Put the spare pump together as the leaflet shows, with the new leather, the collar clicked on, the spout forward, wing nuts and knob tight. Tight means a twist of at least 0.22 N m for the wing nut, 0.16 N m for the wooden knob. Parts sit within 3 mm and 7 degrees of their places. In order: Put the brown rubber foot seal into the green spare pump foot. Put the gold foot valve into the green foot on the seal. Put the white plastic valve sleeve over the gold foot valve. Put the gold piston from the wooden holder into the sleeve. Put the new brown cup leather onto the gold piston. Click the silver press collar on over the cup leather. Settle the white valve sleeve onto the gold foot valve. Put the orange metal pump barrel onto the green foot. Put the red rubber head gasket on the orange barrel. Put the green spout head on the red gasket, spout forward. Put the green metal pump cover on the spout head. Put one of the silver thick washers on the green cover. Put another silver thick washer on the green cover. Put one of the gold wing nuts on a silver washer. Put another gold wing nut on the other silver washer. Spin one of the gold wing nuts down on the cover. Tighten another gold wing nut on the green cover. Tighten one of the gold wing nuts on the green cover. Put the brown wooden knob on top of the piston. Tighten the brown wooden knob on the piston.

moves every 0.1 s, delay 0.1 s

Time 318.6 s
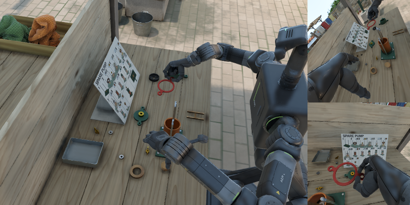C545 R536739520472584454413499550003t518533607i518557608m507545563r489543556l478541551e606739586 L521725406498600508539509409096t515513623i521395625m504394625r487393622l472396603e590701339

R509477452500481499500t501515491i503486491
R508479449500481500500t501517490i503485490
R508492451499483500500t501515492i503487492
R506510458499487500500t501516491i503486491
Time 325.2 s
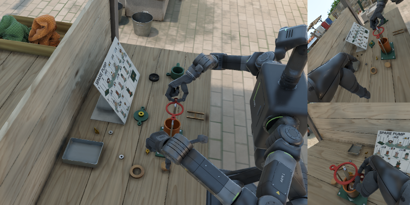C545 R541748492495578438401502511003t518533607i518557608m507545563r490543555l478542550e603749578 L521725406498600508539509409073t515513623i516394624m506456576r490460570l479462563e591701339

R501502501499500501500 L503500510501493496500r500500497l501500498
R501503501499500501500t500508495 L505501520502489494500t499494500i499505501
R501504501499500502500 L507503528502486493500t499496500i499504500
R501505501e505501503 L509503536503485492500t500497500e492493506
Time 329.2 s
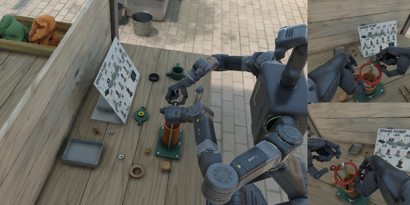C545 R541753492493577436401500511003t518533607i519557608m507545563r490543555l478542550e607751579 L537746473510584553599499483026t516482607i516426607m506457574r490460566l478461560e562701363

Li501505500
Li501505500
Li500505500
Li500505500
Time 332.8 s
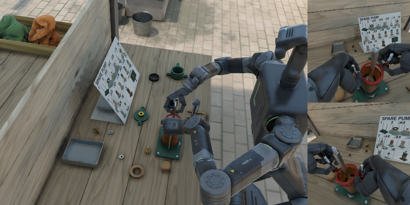C545 R541768492497576436401507512003t519533606i518558608m507544567r490542560l478540554e613757578 L537765472508584553599500484000t518462606i519443608m506456574r490460566l479461559e562712365

R501512500 L504513501
R501512501 L504512501
R501507501 L504508501m500501500
hold
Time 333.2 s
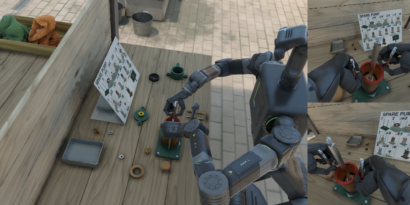C545 R541773492497576435401507512003t518533606i518558608m507544567r490542560l478540554e615759578 L537770472508584553599500484000t518462606i519443608m506456575r490460566l479461559e562716365

R501503501500500499500
Lm500502500
hold
Rt500502499i500498499 L503498501t500506500i499495500
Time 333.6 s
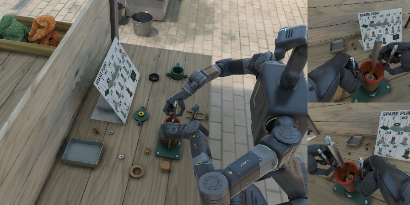C545 R541773492497576435401507512003t518533606i518558608m507544567r490542560l478540554e615759578 L537771472508584553599500484000t518462606i519443608m506456575r490460566l479461559e562716365

Rt500501500i500499500 L503494499t500509501i499492500
R502501502t500499500i500501500 L502490497i499493500
R502496504t500498500i500502500 L500486494t500504500m500501498
R502491508t500497501i500503500 L498486488
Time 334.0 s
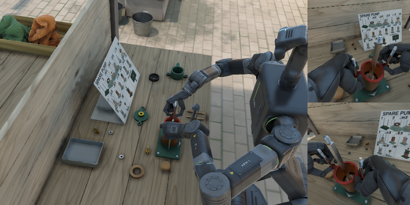C545 R541774492498576435401507512004t519533606i518559608m507544567r490542560l478540554e615759578 L537769471509584553599500484009t518470607i518436608m506458575r490460566l479461559e562715364

R501487511t500497500i500504500 L496488480m500499500
R501487515t499493501i499508500m500500503r500499503l500500502 L496490474e517486479
R501489522t499495500i499507500m500500505r500499505l500500503 L497491473e519488478
R502490527i499505500m500500505 L499492479m500499500
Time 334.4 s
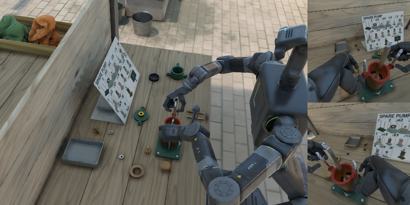C545 R541769497498576435401507512013t518527607i518565608m507544569r490541561l478540555e616756581 L536765463508584553599500484010t518471606i518435608m506457574r490460566l479461559e567711357

R502492527r500499503 L500495489
R501493521m500500502r500500502l501500501
R501497512r500500501l501500501
Rr500500501
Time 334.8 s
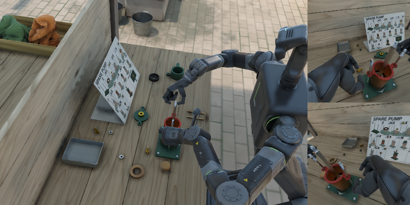C545 R542766507498576435401507512016t518525607i517568608m507544574r490540565l478540558e621750588 L535763459508584553599500484010t518471606i518435608m506456574r490460566l479461559e572709352

R500499499l500500501
R500499499l500499501 L501500500
hold
hold
Rl501500501
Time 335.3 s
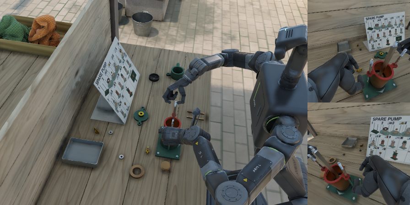C545 R541766507498576435401507512016t518525607i517569608m507544574r490540566l478539559e622749588 L535763459508584553599500484010t518471606i518435608m506456574r490460566l479461559e571709353

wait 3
B503500500
B513500500
R499500500 B528500500
B542500501
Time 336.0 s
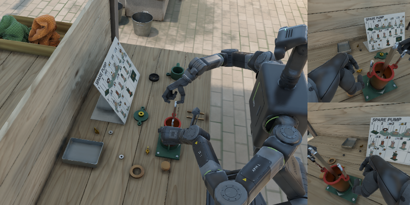C545 R540766508497576435401506512016t518525607i517569608m507544574r490540566l479539560e620749588 L534763459508584553599501484010t518471606i518435608m506456574r490460566l479461559e569709353

B549500501
R496501501 B548500500
B542500500
B529500500
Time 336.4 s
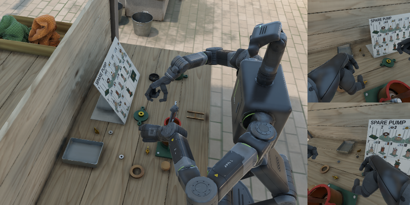C545 R515767511498576435401508512016t518525607i517569608m507544574r490540566l479539560e597749592 L509764462509584553599500484010t518471606i518435608m506456574r490460566l479461559e547709356

B514500501
hold
hold
hold
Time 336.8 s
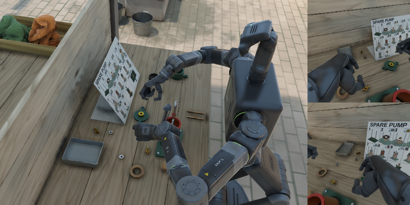C545 R514766511498576435401507512016t518525607i517569608m507544574r490540566l479539560e594749593 L508763462508584553599501484010t518471606i518435608m506456574r490460566l479461559e544709356

hold
hold
hold
hold
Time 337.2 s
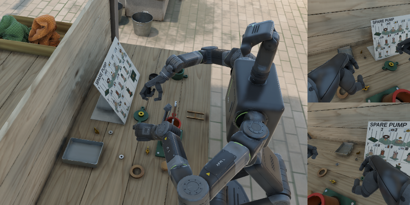C545 R513767511498576435401507512016t518525607i517569608m507544574r490540566l479539560e593749592 L507763463508584553599500484010t518471606i518435608m506456574r490460566l479461559e543709356

hold
hold
hold
Ri500501502m500500501
Rt500495507i500507510m499501509
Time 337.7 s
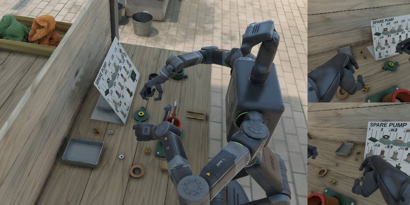C545 R513766511498576435401507512016t518525607i517569608m507544574r490540566l479539560e593749592 L507763463508584553599500484010t518471606i518435608m506456574r490460566l479461559e543709356

Rt501482516i501521517m498507530
Rt499470516i505531514m499534546
Rt500472508i504525505m500554538
Rt498481500i505511500m502551519
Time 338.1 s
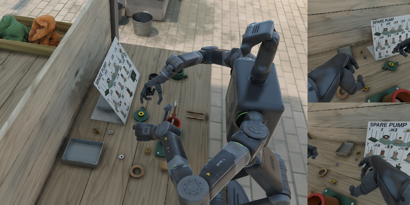C545 R513766511498576435401507512064t518501624i520598626m504563616r490540566l479539560e593749592 L507763463508584553599500484010t518471606i518435608m506456574r490460566l479461559e543709356

Rt498491498i503505498m502531503
Rm501513500
Rt499498500
hold
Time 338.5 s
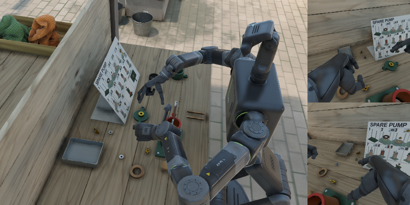C545 R513766511498576435401507512096t515488623i523602626m506606626r490540566l479539560e593749592 L507763463508584553599500484010t518471606i518435608m506456574r490460566l479461559e544709356

hold
hold
R498497502501496500500 L501493498498503501500
R496496505501492500500 L501486494496507501500
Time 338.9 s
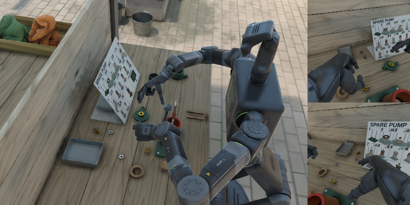C545 R513766511498576435401507511096t515488623i523601626m506606626r490540566l479539560e593749592 L507763462508584553599500484010t518471606i518435608m506456574r490460566l479461559e544709356

R493495507502487500500 L500476489495511502500
R492496508502483500500 L500470485493513503500
R491494509502481500500 L499464481492514504500
R492494511501480499500 L498462477492516504500
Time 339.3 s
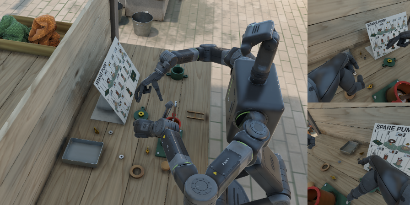C545 R510765515513578439401507488096t515488623i523601626m507606626r490540566l479539560e589745593 L507752456513590542594502467010t518471606i518435608m506456574r490460566l479461559e549700352

R492494512501480499500 L495461473493516505500
R493494513501480499500 L493463471493516505500
R493495514501480500500 L491466469492517506500
R494495515501479500500 L490471468492517506500
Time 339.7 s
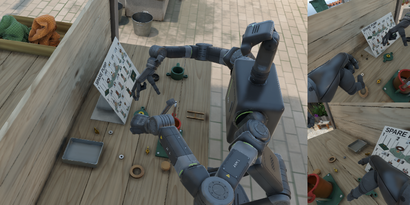C545 R508763520529578445407509465096t515488623i523601626m507606626r490540566l479539560e583744591 L505739446515594532586504449010t518471606i518435608m506456574r490460566l479461559e555696348

R494496515501479499500 L489474466493517507500e513498492
R495497516502480499500 L488478465494517507500e512497493
R497499517502480500500 L487482465495517507500e508501495
R498499518502480500500 L487486465495516508500e506504496
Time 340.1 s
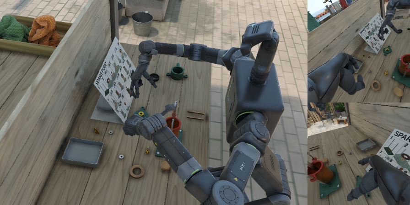C545 R506762528545579459423511437096t515488623i523601626m507606626r490540566l479539560e572741586 L500728429511598518569506428010t518471606i518435608m506456574r490460566l479461559e561695345

R499500519502480500500 L487491465495516508500e506503496
R501500520502480501500 L488493466495516508500
R503501522502480502500 L491495470496515508500
R505503524502479502500 L494497476497513508500
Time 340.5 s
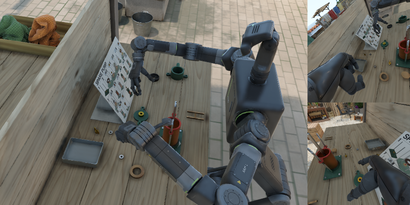C545 R505762536553580472441512420096t515488623i523601626m507606626r490540566l479539560e567738583 L495726416504599511553507416010t518471606i518435608m506456574r490460566l479461559e563696343

R507505527502479503500 L497499484497511506500
R508506529501480504500 L498499490498508504500
R511507531501481505500e499489505 L499499496499504503500
R516509533501480506500e505485512
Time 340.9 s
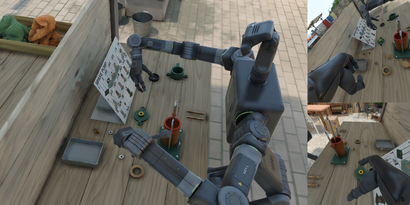C545 R508765547555583489465511407096t515488623i523601626m507606626r490540566l479539560e562735580 L493726410498600508540508409010t518471606i518435608m506456574r490460566l479461559e564698343

R521511536501480506500e511485516
R524513539500481507500e515486518
R527514542499482507500e519491519
R530514544498482507500e523490520
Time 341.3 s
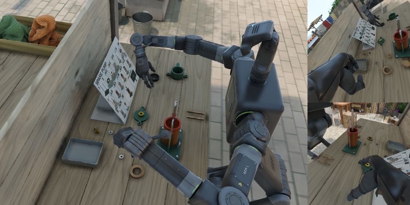C545 R515770563548588504491509401096t515488623i523601626m507606626r490540566l479539560e566730586 L493726410497600508540509409010t518471606i518435608m506456574r490460566l479461559e564698342

R533515543498482506500e525493519
R535514543498484505500
R537514542498485504500
R536512543498486504500
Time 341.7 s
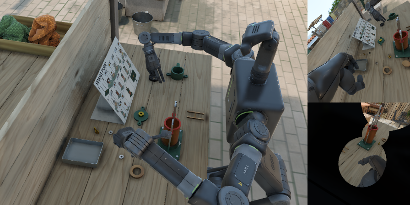C545 R528777581539591512514507401096t515488623i523601626m507606626r490540566l479539560e577727594 L492726410497600508540509409010t518471606i518435608m506456574r490460566l479461559e564698343

R536509542498487504500
R536507543499488503500
R537504543499488503500
R536501545499488502500
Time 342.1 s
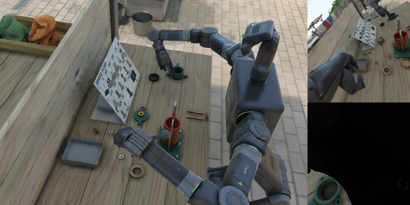C545 R544781601531594516533505406096t515488623i523601626m507606626r490540566l479539560e591725601 L493726410497600508540509409010t518471606i518435608m506456574r490460566l479461559e564698343

R534496545499489502500e521487509
R530497543499490501500e515484507
R517511525500494501500
R504526505
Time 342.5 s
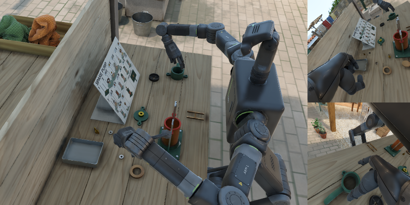C545 R555782617526595518545505411096t515488623i523601626m507606626r490540566l479539560e598721604 L493726410497600508540509409010t518471606i518435608m506456574r490460566l479461559e564698343

R498523495
R499509497
hold
hold
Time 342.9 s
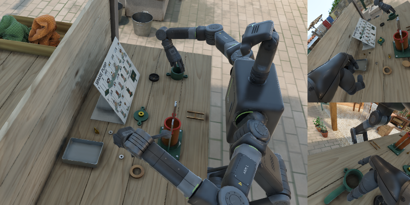C545 R554788616526595519545505411096t515488623i523601626m507606626r490540566l479539560e596723604 L493726410497600508540509409010t518471606i518435608m506456574r490460566l479461559e564698343

hold
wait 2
R499499499 L500500499
hold
hold
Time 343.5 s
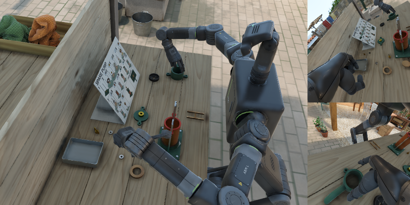C545 R554788616526595519545505411096t515488623i523601626m507606626r490540566l479539560e596723604 L493726410497600508540509409010t518471606i518435608m506456574r490460566l479461559e564698343

hold
R501505500
R502512500
R502518500
R501519500
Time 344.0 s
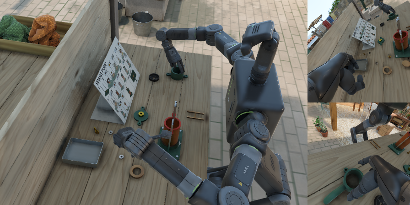C545 R554791616526595519545505411096t515488623i523601626m507606626r490540566l479539560e596724603 L493726410497600508540509409010t518471606i518435608m506456574r490460566l479461559e564698343

R501520500
R500519500
R501516499
R501512499
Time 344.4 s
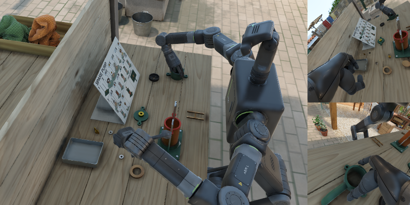C545 R554800616527595519545505411096t515488623i523601626m507606626r490540566l479539560e593728602 L493726410497600508540509409010t518471606i518435608m506456574r490460566l479461559e564698343

hold
hold
R500499500
hold
hold
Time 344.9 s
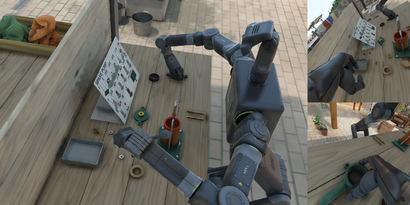C545 R554802616526595519545505411096t515488623i523601626m507606626r490540566l479539560e593729601 L493726410497600508540509409010t518471606i518435608m506456574r490460566l479461559e564698343

Rt500505502i501498500m500495500
L501500500
Rt500505501i500500499
Rt500501500i500506498m500496499
Rm500496500
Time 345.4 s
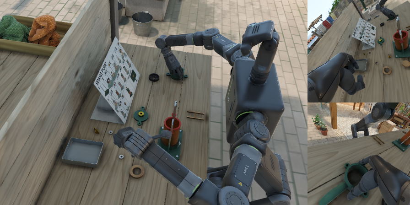C545 R554802616526595519545505411095t515490623i524598627m506601625r490540566l479539560e593729601 L493726410497600508540509409010t518471606i518435608m506456574r490460566l479461559e564698342

Rm500495500
Rm500494500
hold
Rm500495500
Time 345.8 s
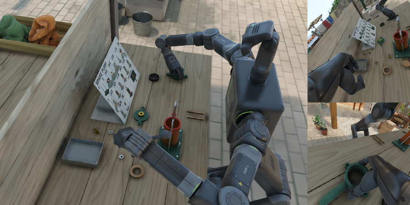C545 R554802616526595519545505411091t516492624i524601626m506595625r490540566l479539560e593729601 L493726410497600508540509409010t518471606i518435608m506456574r490460566l479461559e564698342

Rm500495500
Rm500495500
Rt500508502i500501500m500497500
Rt500522503i500494502m500491500r500500497l500500498
Rt501536501i499487503m500485498l500500497
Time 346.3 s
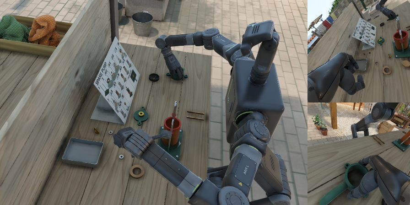C545 R554802616526595519545505411088t515493624i524600626m506591625r490540566l479539560e593729601 L493726410497600508540509409010t518471606i518435608m506456574r490460566l479461559e564698342

Rt501537499i499484502m500482497r500500497
Ri499487502m500479497r500500497l501500497
Rm500479496r500500497
Ri499491501r500500497l501501498
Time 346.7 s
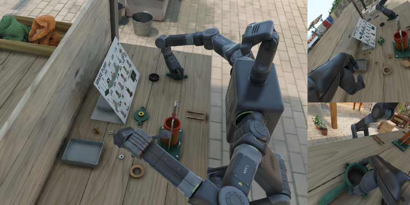C545 R554802616526595519545505411076t515501626i523594628m506590625r490540562l479539556e593729601 L493726410497600508540509409010t518471606i518435608m506456574r490460566l479461559e564698342

Ri499489501r500500497l500500498
R501499499
R501495499i499492501r500501497l500500498
R500491499
R500482503
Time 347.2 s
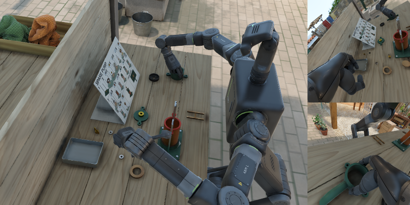C545 R554802616526595519545505411075t515501626i523592628m506590625r490540559l479540553e593729601 L493726410497600508540508409010t518471606i518435608m506456574r490460566l479461559e564698342

R500474504500501500500r500501499l500501499
R500472493500504500500
R498472478500507500500
R496474465501510500500t504533498r499501499l500501499e515487506
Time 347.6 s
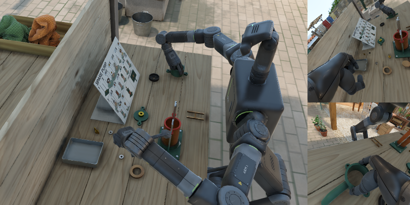C545 R554794615527595517542504410075t514501626i524593628m506591625r490541557l478541552e597725603 L493726410497600508540508409010t518471606i518435608m506456574r490460566l479461559e564698342

R496476459501513500500e516488506
R496477453501515500500e516489505
R496475450500516500500e517492504
R494472449500516500500e513489504
